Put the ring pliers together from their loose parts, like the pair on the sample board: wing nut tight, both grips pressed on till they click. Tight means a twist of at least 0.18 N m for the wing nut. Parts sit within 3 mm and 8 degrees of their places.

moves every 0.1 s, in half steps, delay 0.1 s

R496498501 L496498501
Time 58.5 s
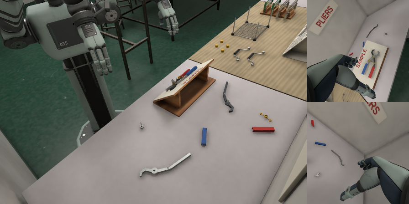C544 R452588386501600500542500409081t513490603i518589604m503589605r489590602e378541434 L503609473500600500458500591081t513510603i518411604m503411605r489410602e442523492

hold
Li501500500r500509501
Lm501500500r500536496
Li502500500m502500500r502554473
Lr502544457
Lr502521462
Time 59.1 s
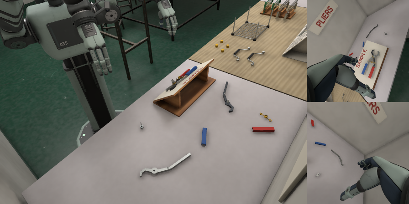C544 R452588386501600500542500409081t513490603i518589604m503589605r489590602e378541434 L503609473500600500458500591081t513510603i519411604m504411605r489446597e441523492

hold
hold
Lr500499496
B504500499
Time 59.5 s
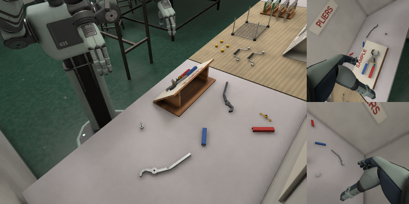C544 R452588386501600500542500409081t513490603i518589604m503589605r489590602e378541434 L503609473500600500458500591081t513511603i520411604m505411605r491467559e441523492

B514502497
Lr500500499 B528503494
B538504492
B543504491
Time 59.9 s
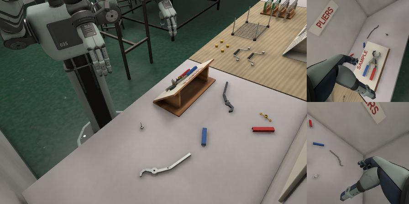C544 R453587383501600499541499409081t513490603i518589604m503589605r489590602e381541429 L505608468501600499459501591081t513511603i520411604m505411605r491466556e445523486

B543505491
B536504493
B525503495
B511501498
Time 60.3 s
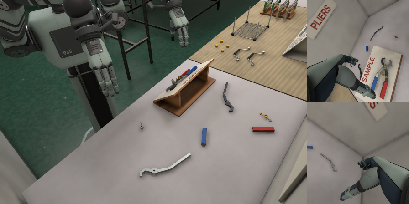C544 R461589362500600501539501408081t513490603i518589604m503589605r489590602e388541414 L515609447500600500461500592081t513511603i520411604m505411605r491466556e453523470

hold
hold
hold
hold
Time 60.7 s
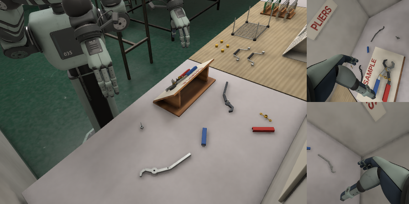C544 R460588362501600500539499408081t513490603i518589604m503589605r489590602e388540412 L514608446501600499462501592081t513511603i520411604m505411605r491466556e454522467

hold
hold
hold
R494496506
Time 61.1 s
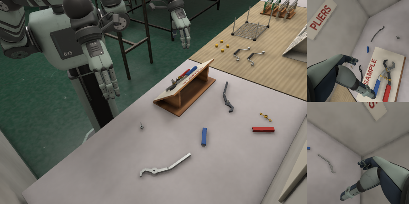C544 R461589360500600500539500408081t513490603i518589604m503589605r489590602e389541412 L515609445500600500462500592081t513511603i520411604m505411605r491466556e454523467

hold
Lt500499500i500501500m500501500
L506504494500494500500
L518510490499486498500i500504501e513510469
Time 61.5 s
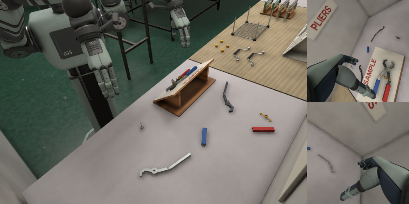C544 R461588361501600500539500408081t513490603i518589604m503589605r489590602e389541412 L515609445500600500462501592081t513510603i520412604m505411605r491466556e454523467

L534518483501476497500t500497501i500504501m500504500e522524437
L549524474501466496500t500492502i500504501m500502500e526534423
L558530469501462496500t500483503i500508502m500506501r500500498e524536430
L559532469501460496500t500496500i500503500m500502500r501500500e520536437
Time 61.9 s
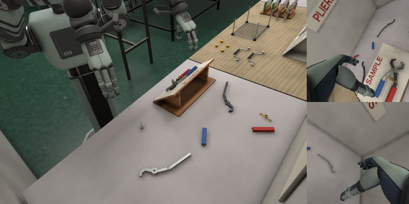C544 R461588361501600500539500408081t513490603i518589604m503589605r489590602e389541412 L522613441502600500447501585080t513507604i520416605m505414605r491466556e458527456

L558530471501458496500t500498499i500503499m500505500
L558530471500458494500t500501499i500502499m500505500r500500501
L560530471500458494500t500498500i500505500m500508500
L559530469501458496500t500495500i500506500m500509500
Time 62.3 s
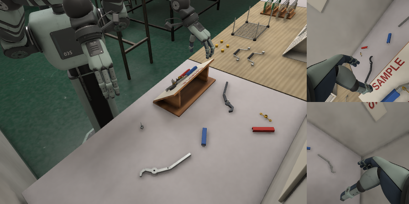C544 R461588361501600500539500408081t513490603i518589604m503589605r489590602e389541412 L536620434504600502424502565067t513500605i520421605m505419605r492466556e461535443

L559530469503458495500t500492500i500508500m500510500
L559530469503460495500t500490500i500504500m500505500
L559530469503460495500t500490500i500506500m500505500
L560530471503458495500t500491500i500506500m500506500
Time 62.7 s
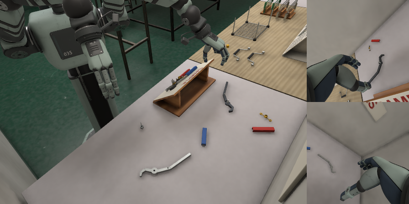C544 R461588361501600500539500408081t513490603i518589604m503589605r489590602e389541412 L549627427505600504408503539051t513492605i520429605m505429606r492466556e464545432

L554534473501460497500t500492500i500508500m500509500
L547536477501464497500t500497500m500506500
L535544485503472497500t500497500i500505500m500506500
L520556492501480497500t500496500i500505500m500505500
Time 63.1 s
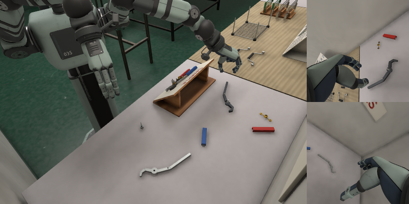C544 R461588361501600500539500408081t513490603i518589604m503589605r489590602e388541412 L562635421505600508401504511033t513483605i520437605m505437606r492466556e471556426

L503566503501488497500t500494499m500504499r500500499
L491572511499494498500t501485496i499508498m500507497r500500498e511550480
L483574514t500499500i500501500m500501500r500499500
L483570512r500500501
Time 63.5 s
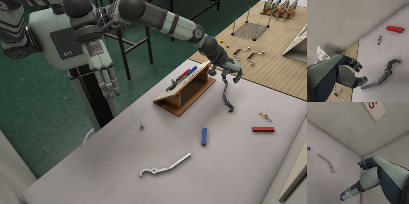C544 R461588361500600500539500408081t513490603i518589604m503589605r489590602e388540412 L564649421505599509400505500021t513476604i519443605m505443604r492466555e475566423

L490556509i501498501
L495538504
L496518501
Lt500501500
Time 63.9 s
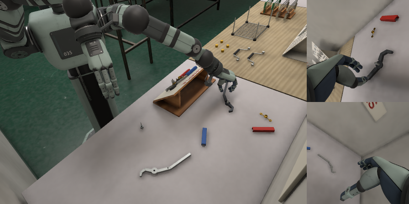C544 R461588361501600500539500408081t513490603i518589604m503589605r489590602e388540412 L562662422505600509400505500023t513478605i520442605m505443605r492466556e476573420

hold
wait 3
L498496501
L496494501
hold
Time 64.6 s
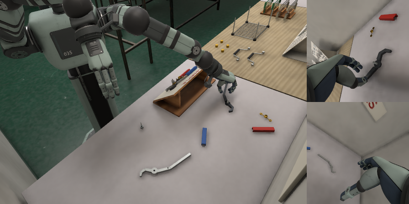C544 R461588361501600500539500408081t513490603i518589604m503589605r489590602e388540412 L562663422505600509400505500024t513479605i520442605m505443605r492466556e477574420

hold
hold
L495508497502502499500
L494520494
L496526495
